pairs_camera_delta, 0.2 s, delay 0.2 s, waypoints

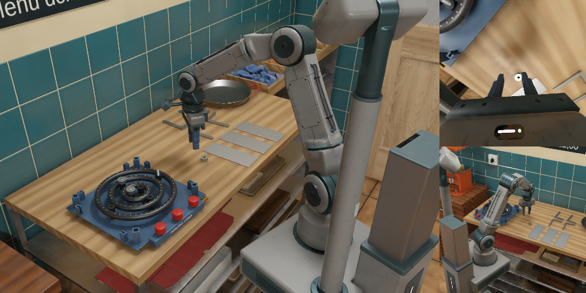R -85 -15 1456, 0 85 53, -31 -50 81, 38. Base. Camera 845, 0 -85 -53

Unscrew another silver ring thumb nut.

position x=-42 y=+6 z=-41 rotation rx=-0.2 ry=+44.0 rz=+27.1 | base forward=-1 left=+0 turn_left=+0.0
